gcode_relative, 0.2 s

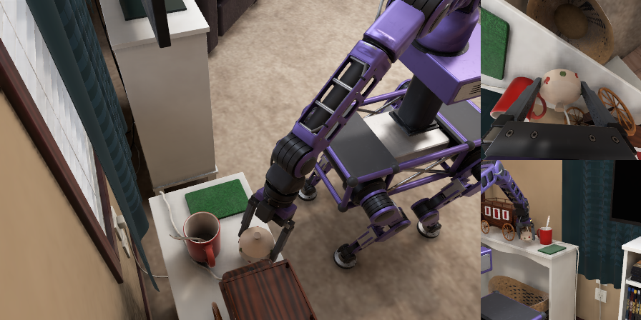R 680 328 51, 34 17 -93, -44 90 0, 79. Camera 858 697 825, -22 -60 -76, -94 34 0

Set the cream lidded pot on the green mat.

G91 G1 X-0.6 Y-0.8 Z5.5 A0.0 B0.0 C0.0 S69.0
